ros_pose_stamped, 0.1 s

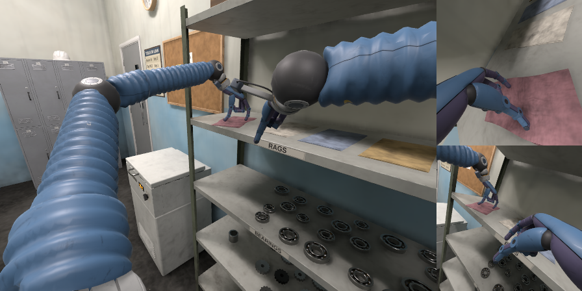R 474 399 1413, 16 51 -85, 86 34 37, 25, tips 16 13 144, 15 69 142, 6 35 80, -9 32 70. L 693 721 1375, 1 0 -100, -86 52 -1, 57, tips 15 9 141, 16 -92 142, 7 -34 80, -9 -31 71. Camera 56 79 1552, 60 73 -33, 77 -64 0
right_pose: {position: {x: 0.4739, y: 0.3987, z: 1.4127}, orientation: {x: -0.505, y: -0.817, z: -0.269, w: 0.066}}
right_gripper: {position: 0.0246}
right_thumb: {thumb_x: 0.0157, thumb_y: 0.0125, thumb_z: 0.1443}
right_index: {index_x: 0.0151, index_y: 0.0688, index_z: 0.1424}
right_middle: {middle_x: 0.0061, middle_y: 0.0355, middle_z: 0.0801}
right_ring: {ring_x: -0.0087, ring_y: 0.0316, ring_z: 0.0704}
left_pose: {position: {x: 0.6928, y: 0.7208, z: 1.3752}, orientation: {x: -0.491, y: 0.871, z: -0.002, w: 0.003}}
left_gripper: {position: 0.0568}
left_thumb: {thumb_x: 0.0151, thumb_y: 0.0086, thumb_z: 0.1410}
left_index: {index_x: 0.0156, index_y: -0.0921, index_z: 0.1419}
left_middle: {middle_x: 0.0068, middle_y: -0.0342, middle_z: 0.0803}
left_ring: {ring_x: -0.0085, ring_y: -0.0314, ring_z: 0.0705}

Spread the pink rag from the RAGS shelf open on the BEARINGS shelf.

right_pose: {position: {x: 0.4737, y: 0.3992, z: 1.4126}, orientation: {x: -0.506, y: -0.817, z: -0.269, w: 0.065}}
right_gripper: {position: 0.0226}
right_thumb: {thumb_x: 0.0146, thumb_y: 0.0149, thumb_z: 0.1446}
right_index: {index_x: 0.0151, index_y: 0.0687, index_z: 0.1426}
right_middle: {middle_x: 0.0064, middle_y: 0.0348, middle_z: 0.0802}
right_ring: {ring_x: -0.0087, ring_y: 0.0316, ring_z: 0.0701}
left_pose: {position: {x: 0.6883, y: 0.7207, z: 1.3714}, orientation: {x: -0.550, y: 0.835, z: -0.003, w: -0.001}}
left_gripper: {position: 0.0575}
left_thumb: {thumb_x: 0.0156, thumb_y: 0.0088, thumb_z: 0.1414}
left_index: {index_x: 0.0151, index_y: -0.0926, index_z: 0.1421}
left_middle: {middle_x: 0.0064, middle_y: -0.0342, middle_z: 0.0803}
left_ring: {ring_x: -0.0085, ring_y: -0.0314, ring_z: 0.0706}
